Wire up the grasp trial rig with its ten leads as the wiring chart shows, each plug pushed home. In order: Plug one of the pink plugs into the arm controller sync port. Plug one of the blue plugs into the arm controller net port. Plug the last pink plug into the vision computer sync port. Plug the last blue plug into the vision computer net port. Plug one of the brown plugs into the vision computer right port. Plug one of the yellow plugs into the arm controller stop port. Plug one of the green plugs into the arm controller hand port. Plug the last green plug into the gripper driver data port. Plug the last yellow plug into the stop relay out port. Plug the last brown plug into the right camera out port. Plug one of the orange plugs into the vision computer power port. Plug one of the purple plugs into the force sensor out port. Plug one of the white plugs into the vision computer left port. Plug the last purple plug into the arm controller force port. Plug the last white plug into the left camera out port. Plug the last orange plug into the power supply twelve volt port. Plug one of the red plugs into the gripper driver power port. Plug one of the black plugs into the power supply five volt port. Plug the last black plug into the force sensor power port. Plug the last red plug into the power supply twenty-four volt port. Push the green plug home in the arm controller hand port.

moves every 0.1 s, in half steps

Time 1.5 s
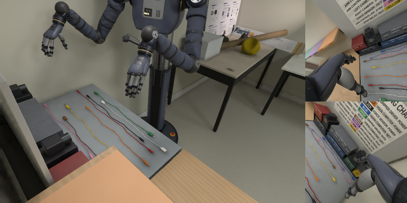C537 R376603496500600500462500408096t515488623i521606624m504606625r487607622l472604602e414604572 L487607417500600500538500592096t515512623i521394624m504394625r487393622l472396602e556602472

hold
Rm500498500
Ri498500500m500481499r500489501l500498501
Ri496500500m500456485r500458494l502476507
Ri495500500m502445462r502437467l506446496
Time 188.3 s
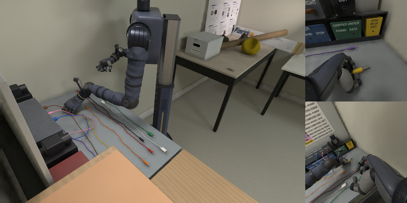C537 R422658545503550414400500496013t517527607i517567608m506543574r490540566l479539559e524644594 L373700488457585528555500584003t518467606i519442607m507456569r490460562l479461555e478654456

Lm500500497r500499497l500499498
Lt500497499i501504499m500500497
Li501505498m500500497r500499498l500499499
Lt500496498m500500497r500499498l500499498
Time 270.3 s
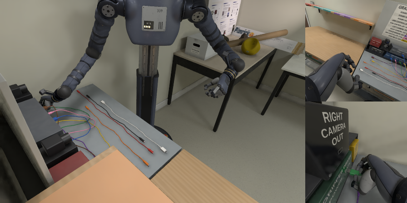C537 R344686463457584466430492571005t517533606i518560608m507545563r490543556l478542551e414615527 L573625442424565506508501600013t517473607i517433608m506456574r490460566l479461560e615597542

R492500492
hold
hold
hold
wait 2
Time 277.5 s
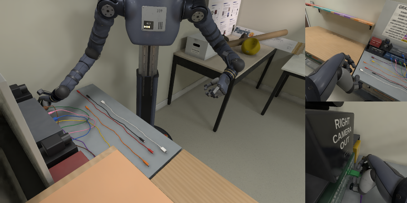C537 R343684462457584466430492571014t518526607i517567607m507543573r490540563l478539557e414615526 L572625442424565506508500600013t517473607i517433608m506456574r490460566l479461560e615597542

R519468514500498500500
R530464519501496498500r500500502l501500502e505486543
R548460521501494498500
R561460521499492496500r500500501
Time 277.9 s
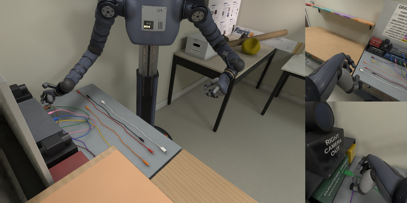C537 R351676466459585465427493568014t518527606i517567607m507544574r490540565l479539560e416613535 L572625442424565506508500600013t517473607i517433608m506456574r490460566l479461560e615597542

R569462519500490494500e522484558
R570462517499488496500
R569466519499488496500m500500501
R568466518500488494500e520476549
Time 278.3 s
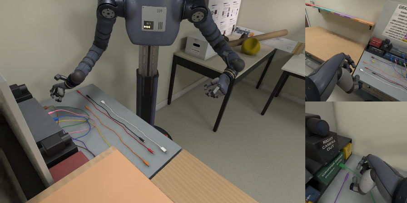C537 R367668470466586462422497562014t518527606i517567607m507544574r490540566l479539560e421609547 L572625442424565506508500600013t517473607i517433608m506456574r490460566l479461560e615598542

R569470515500486494500
R570474509499484496500e516476540
R572478501499478498500
R573484491499474498500
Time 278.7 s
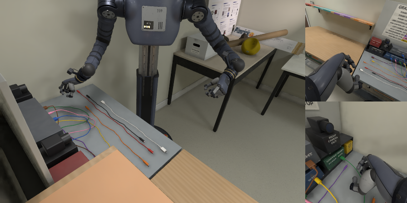C537 R383662471475587457413499550014t518527606i517567607m507544574r490540566l479539560e425604556 L572625442424565506508500600013t517473607i517433608m506456574r490460566l479461560e615597542

R572490480501470498500e503484519
R572492472501468498500
R568494471500468500500e492490506
R568496473500468500500
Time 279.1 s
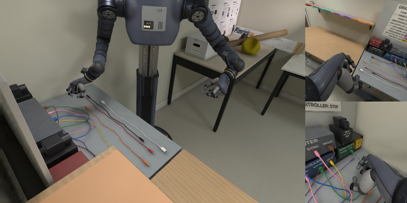C537 R399660465485587453404499528014t518527606i517567607m507544574r490540566l479539560e425601559 L572625442424565506508500600013t517473607i517433608m506456574r490460566l479461560e615597543

R568498473498468499500
R568496473499468498500e488498499
R568496471501466498500
R567498468500466500500
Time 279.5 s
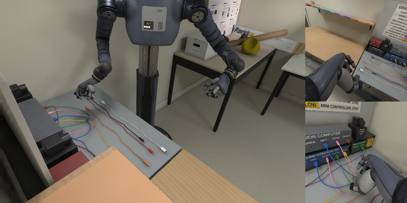C537 R415660459498587451400500504014t518527606i517567607m507544574r490540566l479539560e423601559 L572625442424565506508500600013t517473607i517433608m506456574r490460566l479461560e615598542

R567504460498468499500e489512480
R564508455500470500500
R558512447500470500500
R553516442501472498500
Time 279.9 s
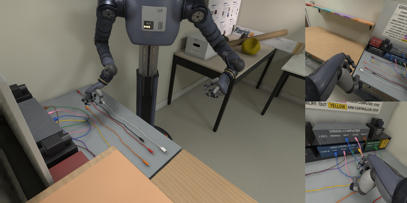C537 R429662449509587451402500481014t518527606i517567607m507544574r490540566l479539560e422605553 L572625442424565506508500600013t517473607i517433608m506456574r490460566l479461560e615597542

R549518441501474498500e487530449
R547518440500474500500
R548520438500474500500
R550520439501474498500t500501500
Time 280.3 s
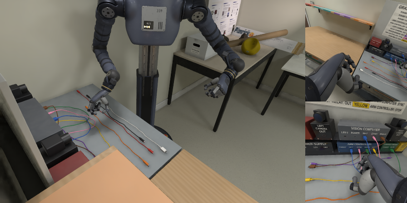C537 R440666435519587454407500462014t518527606i517567607m507544574r490540566l479539560e421612541 L572625442424565506508500600013t517473607i517433608m506456574r490460566l479461560e615597542

R548518438501476498500t500503499i500497499m500500498r500501499l500500499e494524440
R545516435500476500500t500501500i500500501m499500500r500501500l500501500
R542518437500476500500i500500501l500501500
R544520439499476498500i500500501m500500501r500500501l500500501
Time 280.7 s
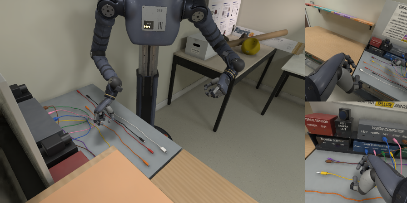C537 R451670422527587459416500446012t518528606i517567608m506543574r490541566l479540560e420618528 L572625442424565506508500600013t517473607i517433608m506456574r490460566l479461560e615597543

R544522437499480498500
R544524437500482500500e512518433
R545526435500486500500
R541526434498488499500
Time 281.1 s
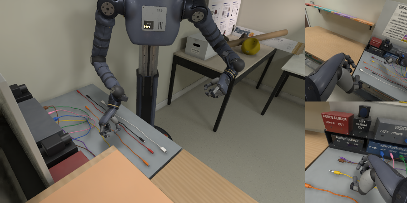C537 R461676408532587462423500436012t518528606i517566608m506543574r490541566l479539560e424622514 L572625442424565506508500600013t517473607i517433608m506456574r490460566l479461560e615597543

R540528436499488498500
R535532439499490498500e524508436
R535534439500490500500
R532536444500492500500
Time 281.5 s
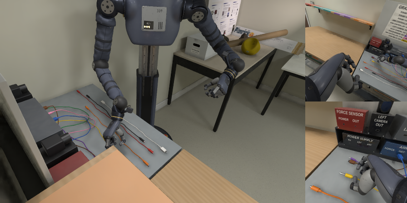C537 R469683394536586464429500430012t518528606i517566608m506543574r490541566l479539560e430624500 L572625442424565506508500600013t517473607i517433608m506456574r490460566l479461560e615597542

R525540461500494500500
R512542480e510498465
R504534495
R498524499e495496486
